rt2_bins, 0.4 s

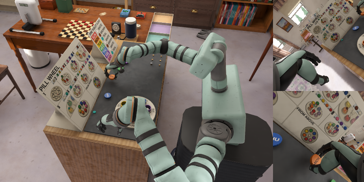R 667 -161 50, 0 -1 -100, 99 -13 0, 32, tips 13 17 104, 18 61 105, 3 63 105. L 510 299 209, 0 0 -100, -100 7 0, 45, tips 13 -11 105, 18 -69 106, 3 -68 105. Camera 325 713 881, 15 -68 -72, -98 -22 1

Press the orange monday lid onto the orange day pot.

0 102 173 152 128 128 141 196 127 120 130 129 134 129 129 131 128 128 128 128 128 128 128 111 128 128 128 128 128 128 128 128 128
